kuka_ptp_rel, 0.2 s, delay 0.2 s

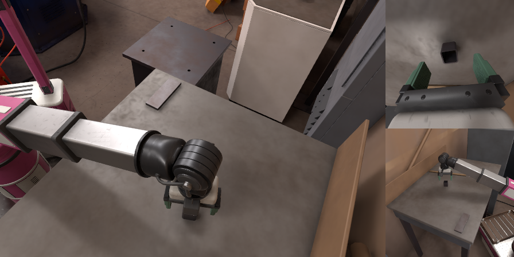R joints -51 109 168 180 0 -109 74, 465 654 78, 0 0 -100, 39 92 0, 92. Camera 665 564 656, -56 21 -80, 26 96 6

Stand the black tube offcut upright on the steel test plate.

PTP_REL {A1 0.03, A2 -1.37, A3 -3.4, A4 -3.4, A5 -0.04, A6 1.30, A7 -0.16}
GRIP(71.8)
